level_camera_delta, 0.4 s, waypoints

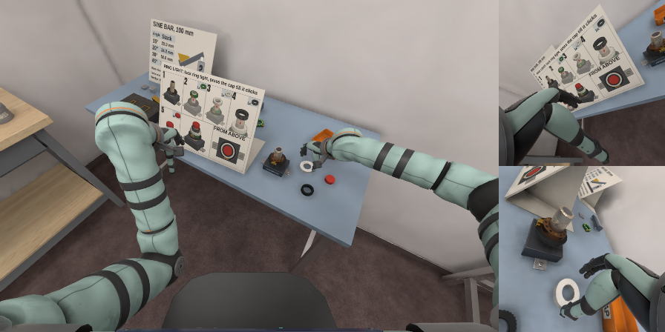R 215 557 451, 0 100 0, -35 0 94, 62, tips 13 2 105, 18 76 106, 3 77 105. L -195 398 341, 0 100 0, 0 0 -100, 81, tips 13 10 103, 18 -89 104, 3 -90 105. Base. Head 0 50. Camera 1462, 0 79 61, 100 0 0

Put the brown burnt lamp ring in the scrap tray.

R478430502500505500501t500500500i500500500m500501500 L500500500500500500500
